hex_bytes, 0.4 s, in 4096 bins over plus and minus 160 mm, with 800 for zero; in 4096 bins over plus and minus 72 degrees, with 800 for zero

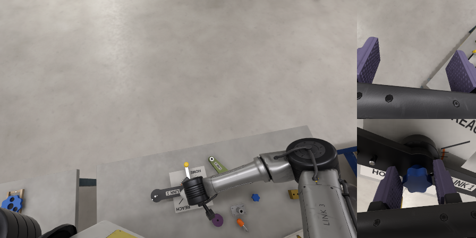R 55 751 -22, 0 100 0, -70 0 -71, 45. L -381 111 214, 44 62 65, 70 21 -68, 94. Base. Head 20 69. Camera 898, 0 93 36, 100 0 0

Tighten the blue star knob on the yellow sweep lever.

7FB7FA8018027FF7F9BCE800800800800800800000800800800800800
